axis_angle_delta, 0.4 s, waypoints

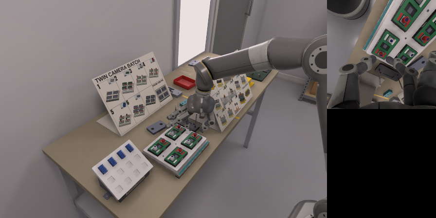R 614 -100 96, 5 3 -100, 78 63 6, 25, tips 0 -26 176, 30 124 158, 0 22 178, -30 124 158. Base. Camera 166 517 739, 59 -55 -59, -68 -73 0

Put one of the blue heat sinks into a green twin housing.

position: 0.0 0.0 0.4; rotation: 0.03 0.99 0.12 0.2; gripper: 2.6; thumb: 0.0 -0.2 0.2; index: 0.0 0.0 0.0; middle: 0.0 0.4 0.1; ring: 0.0 0.0 0.0
base: 0.0 0.0 0.0
